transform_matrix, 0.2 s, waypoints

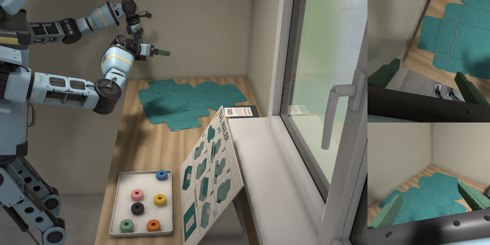R 645 89 286, 87 31 -37, 40 -90 19, 110. L 649 377 227, 21 -3 -98, -13 -99 0, 110. Base. Camera 152 -1449 876, 32 80 -51, 93 -38 -2
right matrix: 0.275 0.402 0.873 0.645 0.313 -0.897 0.314 0.089 0.909 0.187 -0.372 0.286; gripper: 0.110
left matrix: 0.970 -0.130 0.207 0.649 -0.126 -0.992 -0.030 0.377 0.209 0.003 -0.978 0.227; gripper: 0.110
base: 0.000 0.000 0.000

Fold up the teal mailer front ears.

right matrix: 0.530 0.270 0.804 0.649 0.215 -0.960 0.181 0.059 0.820 0.077 -0.567 0.264
left matrix: 0.970 -0.129 0.207 0.649 -0.126 -0.992 -0.031 0.377 0.210 0.004 -0.978 0.228
